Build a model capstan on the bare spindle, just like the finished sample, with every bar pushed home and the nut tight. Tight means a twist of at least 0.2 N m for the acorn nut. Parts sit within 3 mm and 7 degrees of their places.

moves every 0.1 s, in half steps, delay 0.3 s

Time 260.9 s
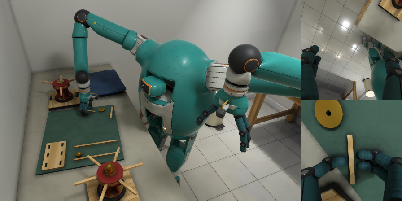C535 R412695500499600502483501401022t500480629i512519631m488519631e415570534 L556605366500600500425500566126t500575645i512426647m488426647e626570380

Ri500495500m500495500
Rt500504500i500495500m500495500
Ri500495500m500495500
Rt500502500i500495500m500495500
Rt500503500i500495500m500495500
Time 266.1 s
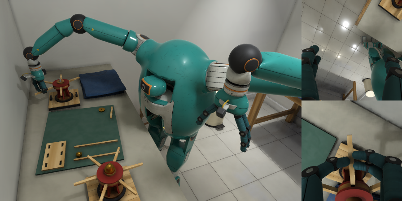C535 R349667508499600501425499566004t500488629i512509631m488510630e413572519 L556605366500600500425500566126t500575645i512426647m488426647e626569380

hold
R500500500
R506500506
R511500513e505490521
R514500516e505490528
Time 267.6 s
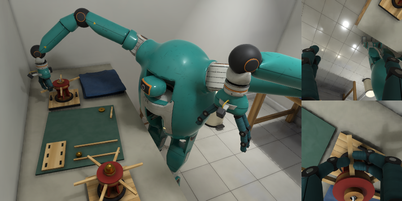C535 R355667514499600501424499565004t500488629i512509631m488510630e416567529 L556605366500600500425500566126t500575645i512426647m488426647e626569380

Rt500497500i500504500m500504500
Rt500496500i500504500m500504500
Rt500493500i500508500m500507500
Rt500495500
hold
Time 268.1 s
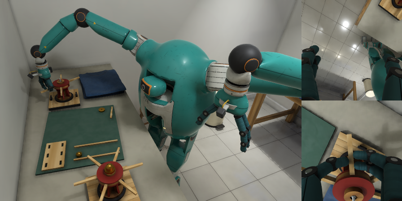C535 R355667514499600501424499565008t500486629i512511631m488512631e416568529 L556605366500600500425500566126t500575645i512426647m488426647e626569380

Ri500502500
Rt500500501
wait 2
R502452499
R506406500e527458542
R522400501e531460561
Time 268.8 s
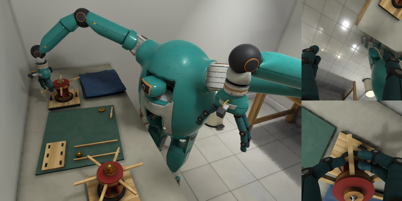C535 R355667514499600501424499565021t500480629i512519631m488519631e416567529 L556605366500600500425500566126t500575645i512426647m488426647e626569380

R537418502e533462559
R534444501e530474538
R516470499e514486516
hold
hold
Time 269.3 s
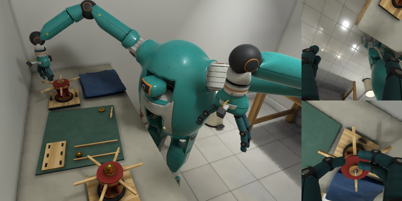C535 R359648514499600500424499565021t500480630i512519631m488519631e422559540 L556605367500600500425500566126t500575645i512426647m488426647e626569380

hold
B497502500
B487507499
B473515497
B462521496
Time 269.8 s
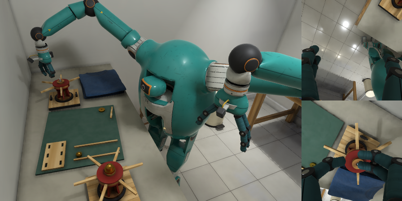C535 R361644514499600501424499565021t500480630i512519631m488519631e424557542 L556605366500600500425500566126t500575645i512426647m488426647e626570380

B458523496
B463520497
B475514498
B490506499
hold
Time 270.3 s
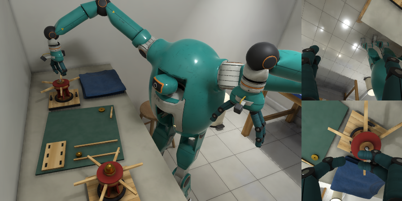C535 R378644521499600501425499566021t500480630i512519631m488519631e441557549 L571605372499600500426500567126t500575645i512426647m488426647e641570385

hold
hold
hold
hold
R500500500
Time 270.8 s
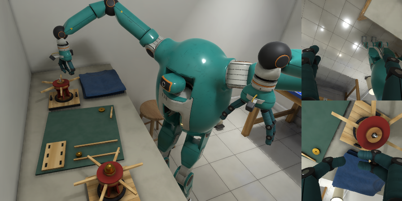C535 R385645524500600501425499567021t500480630i512519631m488519631e448557552 L577605374500600500426500567126t500575645i512426647m488426647e648570387

hold
hold
hold
R538522481500540500500
R574544462500580500500e523456467
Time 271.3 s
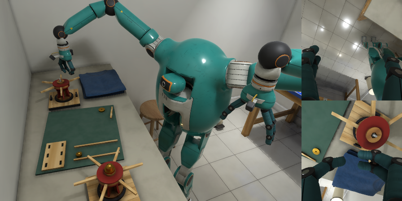C535 R385644524499600501425499567021t500480630i512519631m488519631e448557552 L577605374500600500426500567126t500575645i512426647m488426647e648570387

R585546458500592500500e524448445
R584544461500592500500e520460453
R583540463500590500500e516474471
R582544468500588500500e509484478
R578538467498584501500e506490481
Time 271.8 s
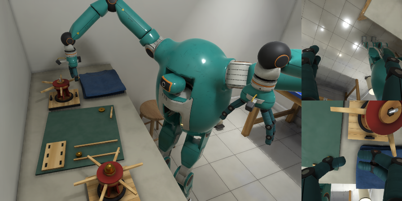C535 R398652518500600501464499593021t500480630i512519631m488519631e452549545 L577605374500600500426500567126t500575645i512426647m488426647e648570387

R574532469498580501500e506490479
R571534474499576498500e499498477
R566530476499570498500e495502487
R563532481500566500500e491508492
R559534482500564500500e487512487
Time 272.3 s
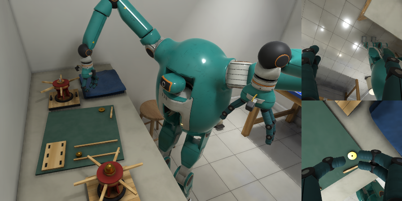C535 R420662509499600501543500590021t500480630i512519631m488519631e455544537 L577605374500600500426500567126t500575645i512426647m488426647e648570387

R556538483499560498500e482518483
R549538483498554501500e478522486
R550540485498552501500e474528486
R545554489499548498500e467542477 Le499504498
R537572490500542500500e454566478
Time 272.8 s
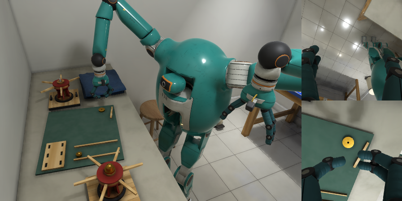C535 R437672503500600501587500549021t500480630i512519631m488519631e452547532 L577605374500600500426500567126t500575645i512426647m488426647e648570387

R528568490500532500500e455574498
R515540495498518501500
R504512501
hold
hold
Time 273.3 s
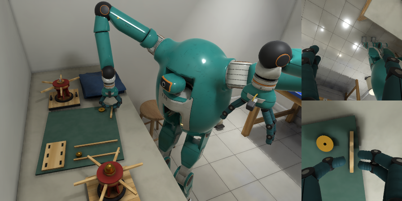C535 R448688500500600501599500512021t500480630i512519631m488519631e442560528 L577605374499600500426500567126t500575645i512426647m488426647e648570387

R497512497e493516504
R494524496e485532507
R495528498e485532505
R497524499e489526504
R497510499e496514506
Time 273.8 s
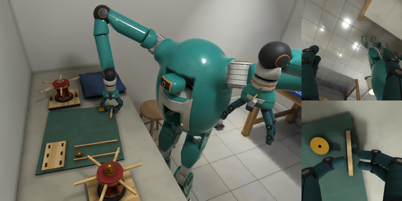C535 R448690499499600500600501509021t500480630i512519631m488519631e440564529 L577605374500600500426500567126t500575645i512426647m488426647e648570387

hold
hold
hold
Rt500505500i500496500m500496500
Ri500495500m500495500
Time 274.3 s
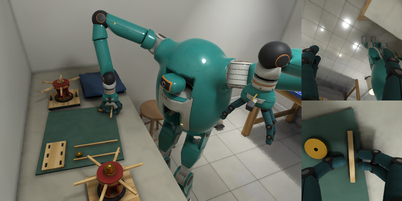C535 R447695499499600501600501509021t500480630i512519631m488519631e438569530 L577605374500600500426500567126t500575645i512426647m488426647e648570387

Rt500505500i500495500m500495500
Rt500504500i500495500m500495500
Ri500495500m500495500
Rt500503500i500495500m500495500
Rt500504500i500495500m500495500
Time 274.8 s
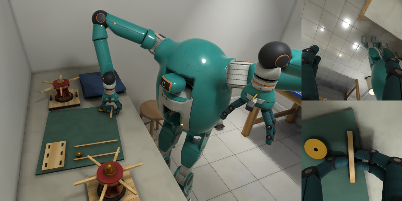C535 R447695499499600500600501509012t500485630i512514631m488514631e438569530 L577605374500600500426500567126t500575645i512426647m488426647e648570387

Rt500501499i500499499m500499499
Rt500504496i500496497m500497497
Rt500507494i500494496m500494496
Rt500509494i500493496m500493496
Ri500492496m500492496
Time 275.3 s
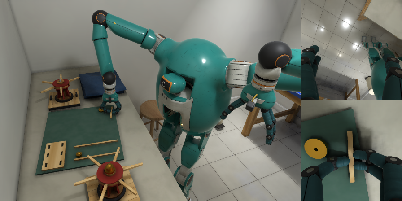C535 R447695499499600500600501509006t500487630i512510631m488511631e438569530 L577605374500600500426500567126t500575645i512426647m488426647e648570387

hold
hold
R500494500m500493497
R500488500
R500482500
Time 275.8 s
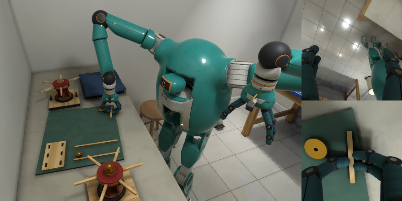C535 R447695499499600500600501509004t500488629i512509630m488510630e438569530 L577605374500600500426500567126t500575645i512426647m488426647e648570387

R496474499501504502500e507490532
R480446503501518502500e514488573
R463420508500534500500
R440426516499556498500
R420444521499578498500
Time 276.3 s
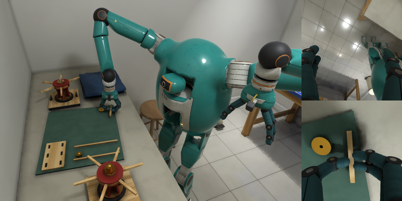C535 R446689499498600501600502506004t500488629i512509630m488510630e439567534 L577605374500600500426500567126t500575645i512426647m488426647e648570387

R410464526500588500500
R407476530500590500500
R410484535500588500500
R414488540500588500500
R416486545500588500500
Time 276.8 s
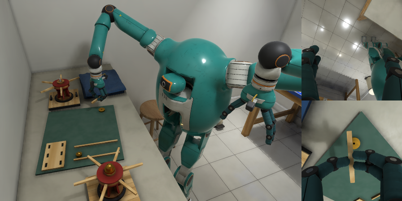C535 R427674504500600500583500444004t500488629i512509630m488510630e445568559 L577605374500600500426500567126t500575645i512426647m488426647e648570387

R419486553500590500500e503518520
R425484559500588500500
R434484560500582500500
R462490536500550500500
R489498512
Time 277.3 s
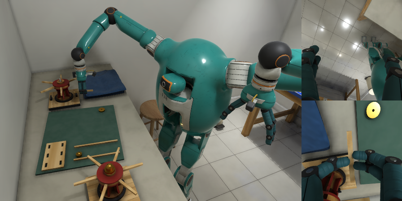C535 R404669517500600499512499401004t500488629i512509630m488510630e446572565 L577605374500600500426500567126t500575645i512426647m488426647e648570387

R498500501503502501500
hold
hold
R494500502500498500500
R487500505502498499500t500508496m500492496
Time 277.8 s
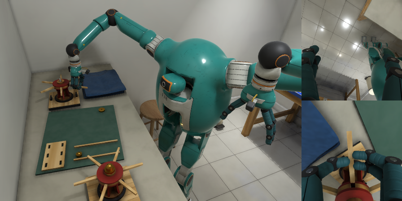C535 R397668523500600499481499402004t500488629i512509630m488510630e447575568 L577605374500600500426500567126t500575645i512426647m488426647e648570387

R482500504
R484500501
R490500501
hold
hold
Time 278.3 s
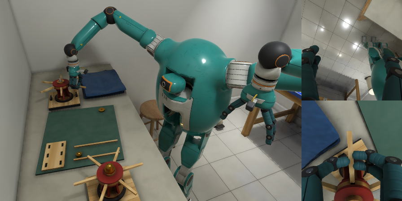C535 R394668524500600501482501402004t500488629i512509630m488509630e445571563 L577605374500600500426500567126t500575645i512426647m488426647e648570387

R500500500
R498500501
R490500501
R484500503
R480500505
R478500503
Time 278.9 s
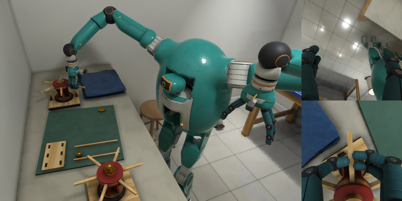C535 R393668524500600500482500402004t500488629i512509630m488509630e445570561 L577605374500600500426500567126t500575645i512426647m488426647e648570387

R478500503500498500500
R480500505
R488500502
hold
hold
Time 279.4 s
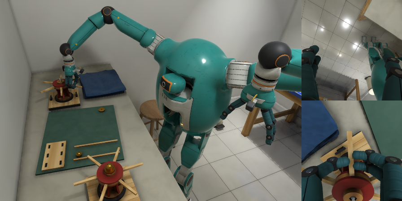C535 R388667525500600500482500402004t500488629i512509630m488509630e443569556 L577605374500600500426500567126t500575645i512426647m488426647e648570387

hold
Rt500504498i500496498m500496498
Rt500501500i500499500m500499500
Rt500498500i500501500m500501500
Rt500497500i500503500m500503500
R499502503t500496499i500504499m500504499
Rt500494500i500508500m500508500
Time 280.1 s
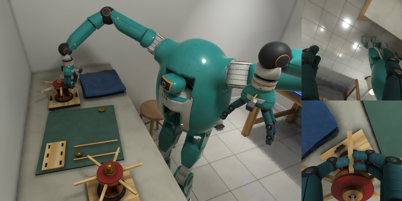C535 R387667525500600500483500402005t500487630i512510631m488510631e443569555 L577605374500600500426500567126t500575645i512426647m488426647e648570387

hold
Rt500497500
hold
hold
R500482500
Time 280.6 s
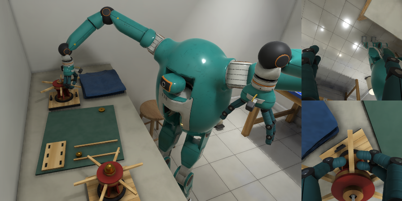C535 R386668526500600500483500402019t500480629i512517630m488517630e442569555 L577605374500600500426500567126t500575645i512426647m488426647e648570387

R500448500
R500444500
R500472500
R500496500
hold
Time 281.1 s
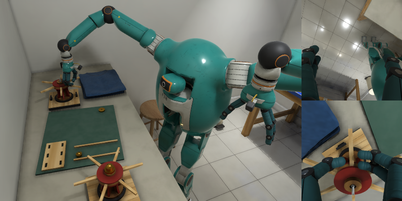C535 R386661526500600500483500402021t500480629i512518631m488518631e444569558 L577605374500600500426500567126t500575645i512426647m488426647e648570387

hold
hold
R545508478497472499500t500497501i500504500m500504500
R590516453497446499500t500488502i500512500m500512500
R605516443498436501500t500488500i500513500m500513500e516568571
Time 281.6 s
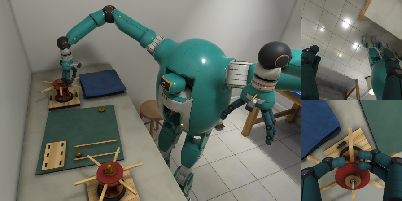C535 R386659526500600500483500402021t500480629i512518631m488518631e445569560 L577605374500600500426500567126t500575645i512426647m488426647e648570387

R604518446498436501500e510558549
R602524453497438499500e507528521
R600536453497438499500
R590556459497446499500
R575570466497456499500e480410405
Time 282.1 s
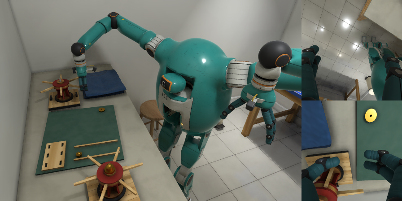C535 R410663513501600499533499406045t500468629i512531631m488531631e448580573 L577605374500600500426500567126t500575645i512426647m488426647e648569387

R552584480497470499500e472432381 Le499504498
R530594488497482499500e467480384
R516572490497492499500
R508538497
hold
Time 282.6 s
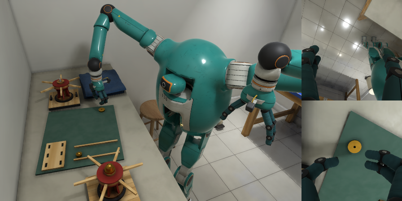C535 R431682505502600498569498427047t500468629i512532631m488532631e444566555 L577605374500600500426500567126t500575645i512426647m488426647e647570386

R498500501498500501500
hold
hold
hold
hold
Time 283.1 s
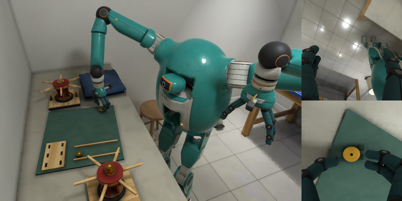C535 R432689504502600497570497429047t500468629i512532631m488532631e440567544 L577605374500600500426500567126t500575645i512426647m488426647e648570387

R497498499
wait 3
R503514503502500499500
R503526503
R501528504501500497500
R500522500
